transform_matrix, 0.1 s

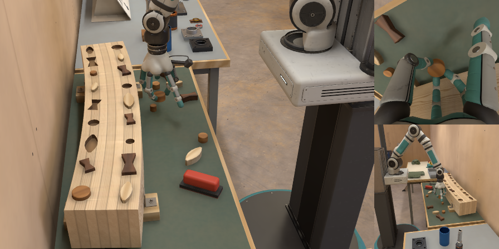R 473 -145 83, 0 0 -100, 96 26 0, 34, tips 0 -25 146, 101 -33 139, 15 20 146, -15 20 147, -101 -33 139. Base. Camera 580 1144 826, -13 -82 -56, -99 15 0
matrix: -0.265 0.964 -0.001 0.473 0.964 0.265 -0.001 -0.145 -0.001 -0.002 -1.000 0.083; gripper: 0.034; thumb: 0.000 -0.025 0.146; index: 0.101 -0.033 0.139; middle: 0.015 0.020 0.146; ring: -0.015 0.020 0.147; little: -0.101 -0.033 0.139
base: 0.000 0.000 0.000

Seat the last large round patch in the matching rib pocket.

matrix: -0.264 0.965 -0.005 0.483 0.965 0.264 -0.001 -0.181 0.000 -0.005 -1.000 0.121; gripper: 0.019; thumb: 0.000 -0.009 0.138; index: 0.099 -0.032 0.140; middle: 0.006 0.009 0.140; ring: -0.006 0.007 0.139; little: -0.097 -0.031 0.142
